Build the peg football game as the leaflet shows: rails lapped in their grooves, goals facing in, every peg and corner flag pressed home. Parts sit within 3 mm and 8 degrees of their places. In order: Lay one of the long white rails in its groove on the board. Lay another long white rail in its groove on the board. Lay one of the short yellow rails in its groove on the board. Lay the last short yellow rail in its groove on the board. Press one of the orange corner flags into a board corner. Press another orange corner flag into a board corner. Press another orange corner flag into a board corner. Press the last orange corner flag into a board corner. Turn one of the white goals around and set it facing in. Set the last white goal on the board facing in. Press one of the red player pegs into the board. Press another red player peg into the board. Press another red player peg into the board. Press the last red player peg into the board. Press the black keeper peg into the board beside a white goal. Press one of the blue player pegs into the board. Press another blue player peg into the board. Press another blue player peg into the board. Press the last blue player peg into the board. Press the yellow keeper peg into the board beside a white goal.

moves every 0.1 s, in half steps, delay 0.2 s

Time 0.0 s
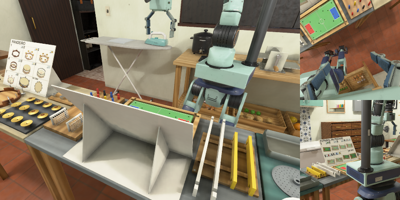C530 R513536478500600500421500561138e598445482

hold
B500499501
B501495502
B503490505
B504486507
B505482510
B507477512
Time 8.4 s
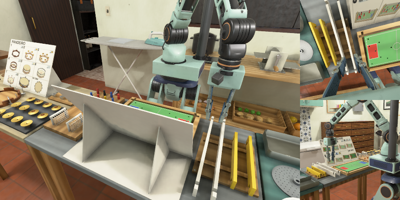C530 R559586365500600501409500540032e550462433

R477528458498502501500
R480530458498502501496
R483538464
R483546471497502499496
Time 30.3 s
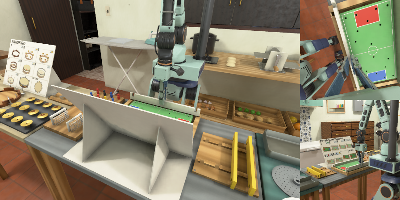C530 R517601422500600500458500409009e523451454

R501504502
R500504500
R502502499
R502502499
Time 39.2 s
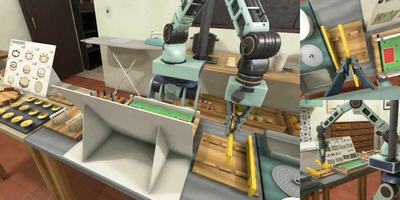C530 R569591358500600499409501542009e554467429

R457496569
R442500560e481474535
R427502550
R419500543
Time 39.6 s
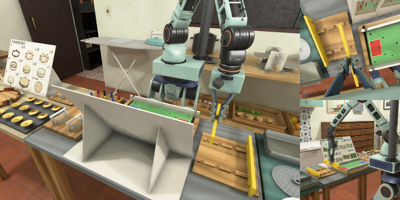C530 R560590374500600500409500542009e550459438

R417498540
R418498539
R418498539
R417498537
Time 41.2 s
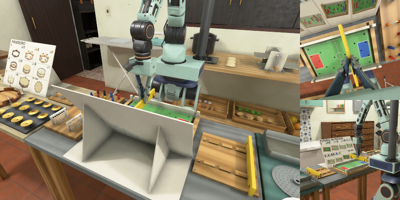C530 R490590408501600500409501542009e521452452

R433506532
R441506530
R457510521
R473516514
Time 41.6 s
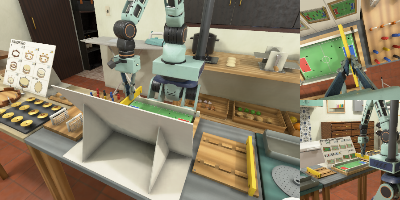C530 R474591415501600500409501542009e514453452

R487518505
R497514499
hold
hold
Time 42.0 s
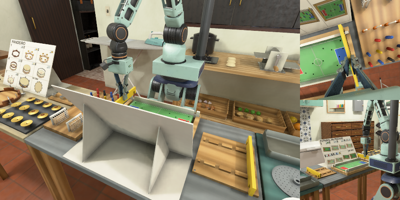C530 R469594418500600500409500542009e511455450

hold
R501500502
hold
R501504502
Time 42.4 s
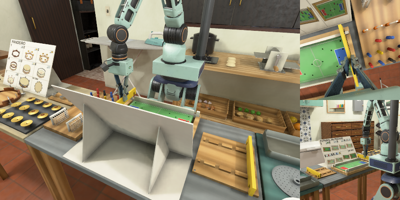C530 R469595417500600500409500542009e511455450

R499508503
R499510503
R501508502
R503508501
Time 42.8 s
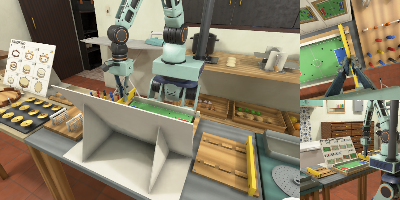C530 R469596418500600500409500542009e510456449

R500510500
R500510500
R500508500
R502504499
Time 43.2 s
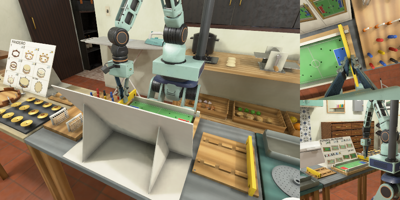C530 R469598418500600500409500542009e509457448

R502502499
R501504497
hold
R499504498
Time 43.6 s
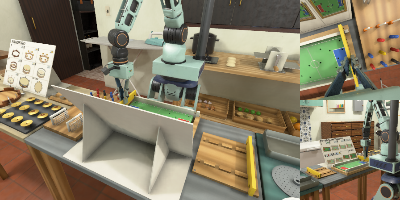C530 R469599418500600500409500542009e509457447

hold
R500502500
R500502500
R501504502
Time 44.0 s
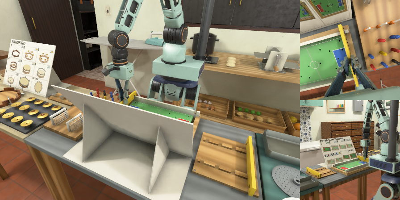C530 R469600418500600500409500542009e508457447

hold
R501502502
R500504500
R500504500
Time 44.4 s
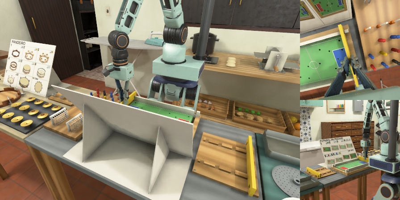C530 R469600418500600500409500542009e508458447

R501504502
R501504502
R500504500
hold
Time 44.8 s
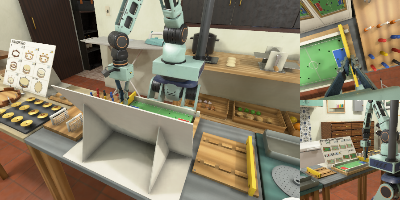C530 R469601418500600500409500542009e508458446

R500504500
hold
R500502500
R499502498
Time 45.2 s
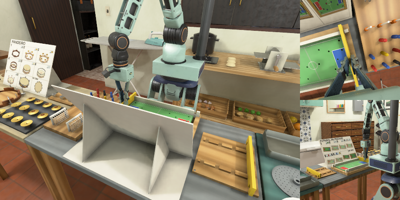C530 R469602418500600500409500542009e507458446

R499504498
R500504500
R500504500
R500504500
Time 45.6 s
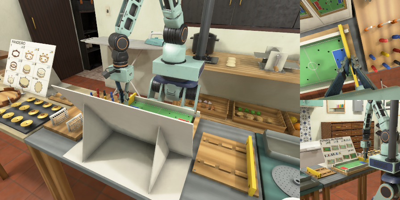C530 R469603418500600500409500542009e507459445

R500504500
R501504502
hold
R503502501
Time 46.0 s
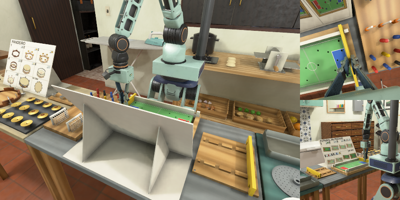C530 R469604418500600500409500542009e506459445

R502504499
hold
R500504500
hold
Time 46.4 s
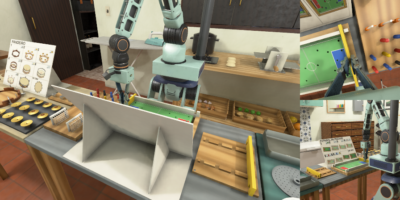C530 R469604418500600500409500542009e506460444

R500502500
R500502500
R500504500
hold
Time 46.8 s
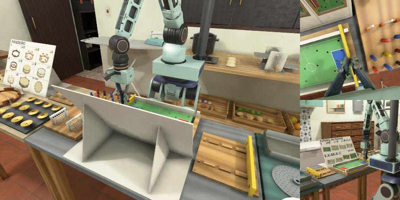C530 R469605418500600500409500542009e506460444

hold
R499502498
R499500498500500500517
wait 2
R500500500
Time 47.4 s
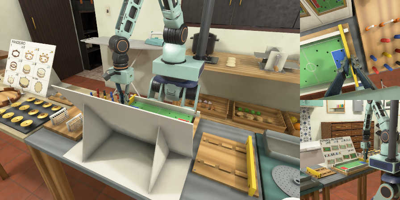C530 R469605418500600500409500542023e506460444

hold
hold
R500494500
R500484500
R500470500
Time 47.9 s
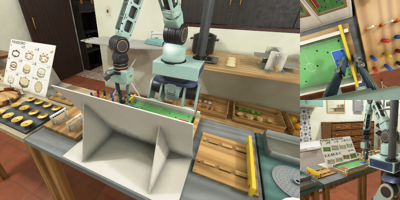C530 R469604418500600500409500542026e506460445

R502462499
R514454489
R535454477
R559470463
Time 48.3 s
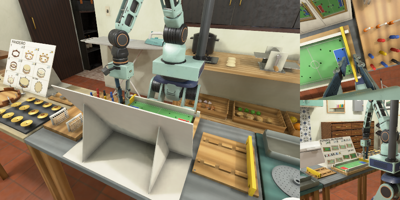C530 R471596417500600500409500542026e511456449

R574490452
R579496444
R580496443
R581496445e540500481
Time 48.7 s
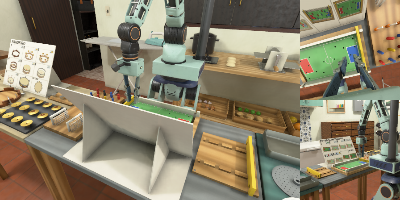C530 R485592407500600500409500542026e520453449

R586498445
R584500446
R581500445
R581498445
